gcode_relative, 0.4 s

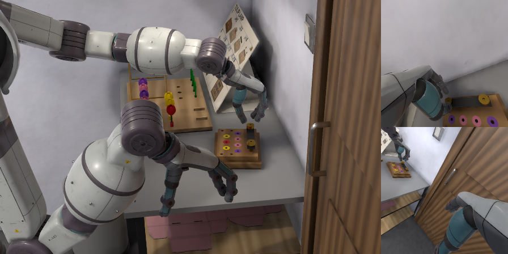R 418 -406 258, 0 0 -100, 100 0 0, 119, tips 21 -13 152, 30 130 154, 6 130 155. L 850 111 105, 1 0 -100, -100 7 -1, 22, tips 24 -37 152, 33 -80 154, 8 -78 154. Base. Camera -42 -1424 1068, 36 80 -49, 90 -42 -3

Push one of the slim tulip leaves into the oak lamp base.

T2 G91 G1 X-0.2 Y-0.1 Z1.3 A0.0 B0.0 C0.0 S26.4
T2 M100 (thumb) -0.9 -0.2 0.6
T2 M100 (index) 0.7 1.4 0.4
